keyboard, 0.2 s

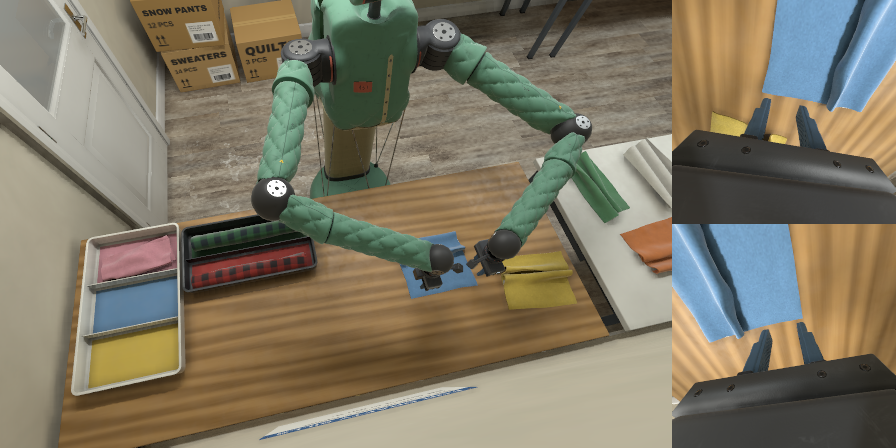R 302 1164 340, 0 100 0, 21 0 -98, 36. L 506 1164 387, 0 100 0, -22 0 98, 37. Base. Camera 1272, 1 90 43, 100 -1 0

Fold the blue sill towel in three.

R> a1 f2 w10 z6 L> a2 f3 w8 z5
